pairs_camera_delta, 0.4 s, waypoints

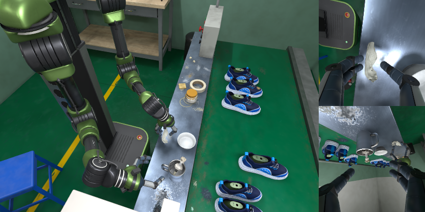R -23 257 755, 65 -2 76, -62 -60 51, 79, tips 0 -49 145, 12 48 147, -12 48 146. L 36 153 1054, 1 64 77, 98 15 -14, 38, tips 0 28 145, 12 -27 147, -12 -27 147. Camera 1680, -1 -64 -77

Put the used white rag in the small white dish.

R: position x=+0 y=+0 z=+0 grip=+1 thumb thumb_x=+0 thumb_y=+1 thumb_z=+0 index index_x=+0 index_y=+0 index_z=+0 middle middle_x=+0 middle_y=+0 middle_z=+0 | L: position x=+0 y=+4 z=+4 grip=-1 thumb thumb_x=+0 thumb_y=+0 thumb_z=+0 index index_x=+0 index_y=+0 index_z=+0 middle middle_x=+0 middle_y=+0 middle_z=+0
